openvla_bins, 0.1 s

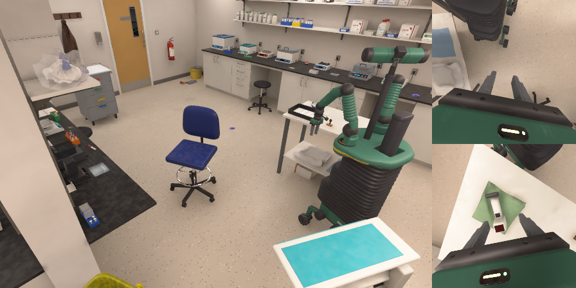R 1525 -183 2374, 0 84 54, -100 -4 6, 78. L 858 -92 2198, -1 85 53, -89 24 -39, 42. Base. Camera 1261, 0 -84 -54

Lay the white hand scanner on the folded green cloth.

127 128 127 128 128 128 180 128 128 128 128 128 128 97 128 128 128
